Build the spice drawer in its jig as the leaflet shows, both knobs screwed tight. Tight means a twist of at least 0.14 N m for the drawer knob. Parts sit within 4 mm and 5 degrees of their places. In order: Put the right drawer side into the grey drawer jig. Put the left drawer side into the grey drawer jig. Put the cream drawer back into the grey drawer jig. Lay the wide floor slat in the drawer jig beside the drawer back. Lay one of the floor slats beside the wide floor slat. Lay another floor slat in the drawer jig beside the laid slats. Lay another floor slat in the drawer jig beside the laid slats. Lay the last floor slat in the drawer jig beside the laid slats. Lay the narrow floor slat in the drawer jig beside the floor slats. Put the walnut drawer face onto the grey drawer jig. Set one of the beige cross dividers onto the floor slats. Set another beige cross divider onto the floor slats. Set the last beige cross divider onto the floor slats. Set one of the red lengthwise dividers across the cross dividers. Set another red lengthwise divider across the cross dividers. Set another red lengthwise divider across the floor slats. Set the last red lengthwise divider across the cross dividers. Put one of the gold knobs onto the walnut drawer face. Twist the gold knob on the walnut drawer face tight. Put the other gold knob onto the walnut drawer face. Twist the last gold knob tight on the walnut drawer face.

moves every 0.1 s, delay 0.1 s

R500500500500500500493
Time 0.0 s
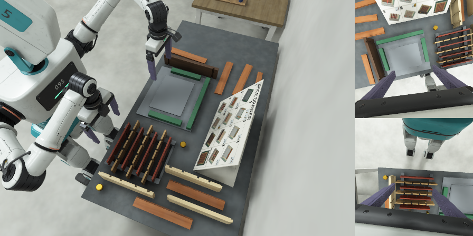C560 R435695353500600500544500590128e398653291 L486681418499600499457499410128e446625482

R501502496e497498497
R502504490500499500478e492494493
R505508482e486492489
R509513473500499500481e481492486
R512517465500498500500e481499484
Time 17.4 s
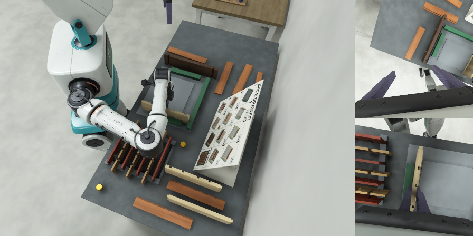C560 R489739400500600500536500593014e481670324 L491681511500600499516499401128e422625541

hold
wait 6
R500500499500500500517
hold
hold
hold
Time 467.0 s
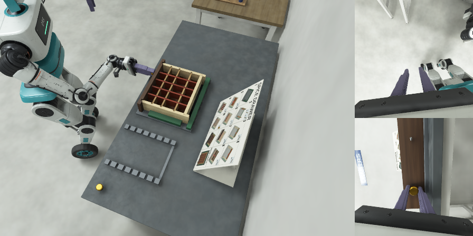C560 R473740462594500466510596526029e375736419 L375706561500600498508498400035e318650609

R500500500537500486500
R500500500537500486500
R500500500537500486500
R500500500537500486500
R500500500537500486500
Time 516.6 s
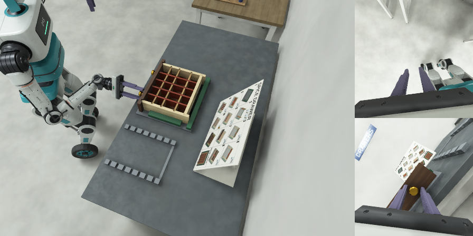C560 R459740424594500466483587453045e341747397 L375706561500600498508498400035e318650609

R500499500
hold
R500500500
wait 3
R500500500500500500497
hold
hold
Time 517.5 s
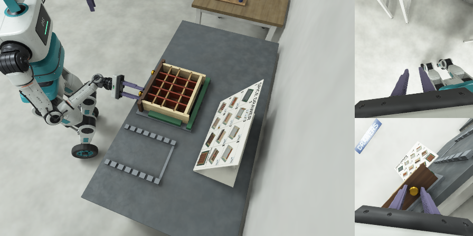C560 R459739424594500465480583448045e342747397 L375706561500600498508498400035e318650609

hold
R500500500500500500497
hold
R500500500500500500497
hold
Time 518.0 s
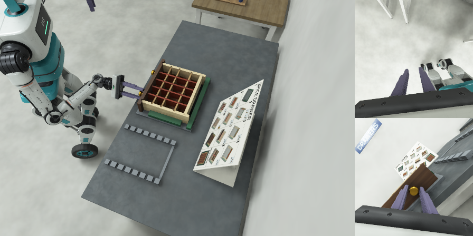C560 R459739424594500465480583448036e342747397 L375706561500600498508498400035e318650609

R500500500500500500497
hold
R500500500500500500497
hold
R500500500500500500497
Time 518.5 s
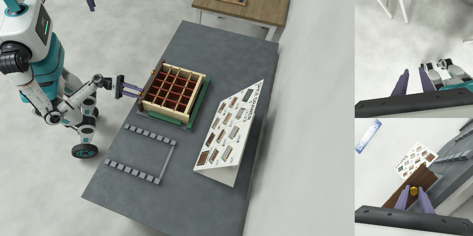C560 R459739424594500465480583448029e342747397 L375706561500600498508498400035e318650609

hold
R500500500500500500497
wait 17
R500500500502500499500
R500500500508500497500
R500500500513500495500
R500500500514500495500
R500500500514500495500
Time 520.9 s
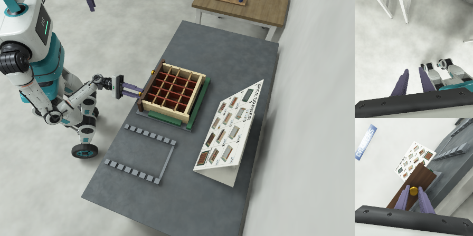C560 R459739424594500465485590459029e341747398 L375706561500600498508498400035e318650609

R500500500515500494500
R500500500515500494500
R500500500514500495500
R500500500514500495500
R500500500514500495500
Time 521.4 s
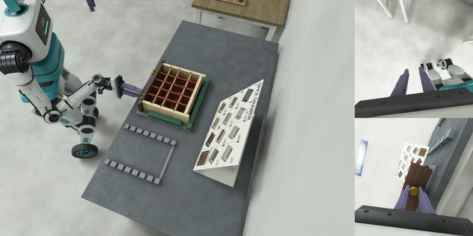C560 R459740424594500466494599485029e339748400 L375706561500600498508498400035e318650609

R500500500514500494500
R500500500514500494500
R500500500514500495500
R500500500514500495500
R500500500515500495500
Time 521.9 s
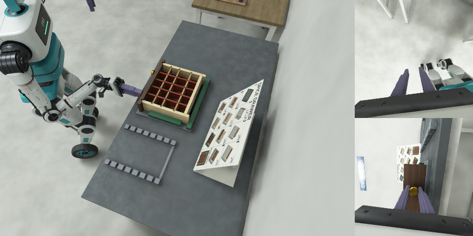C560 R459740425594500466505599512029e337749402 L375706561500600498508498400035e318650609

R500500500515500495500
R500500500514500494500
R500500500514500494500
R500500500512500496500
R500500500506500498500
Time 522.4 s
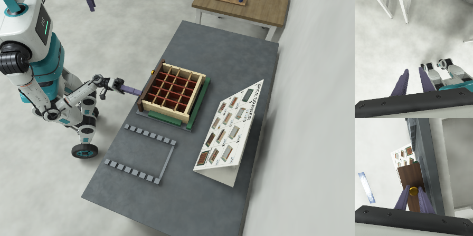C560 R459740425594500466514591538029e336749404 L375706561500600498508498400035e318650609

hold
hold
R500500500506500498500
R500500500521500492500
R500500500533500488500
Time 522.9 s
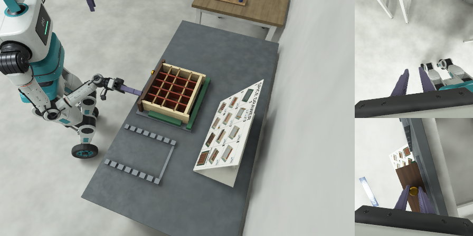C560 R459740425594500465518586548029e335749404 L375706561500600498508498400035e318650609

R500500500536500486500
R500500500537500486500
R500500500538500486500
R500500500538500486500
R500500500537500486500
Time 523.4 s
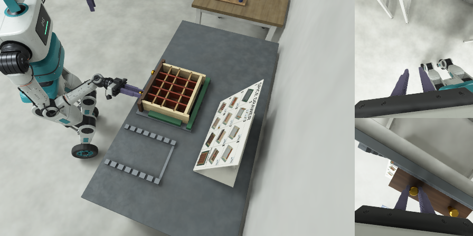C560 R459740426594500465533529590029e332750410 L375706561500600498508498400035e318650609

R500500500537500486500
R500500500537500486500
R500500500538500486500
R500500500500500500500
hold
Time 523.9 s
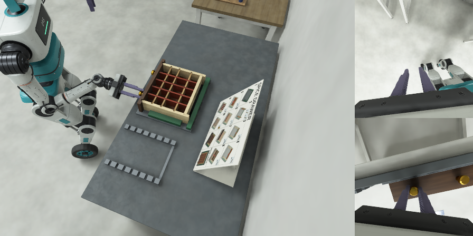C560 R460740426594500465533470589029e329750415 L375706561500600498508498400035e318650609

hold
hold
hold
R500500500500500500516
hold
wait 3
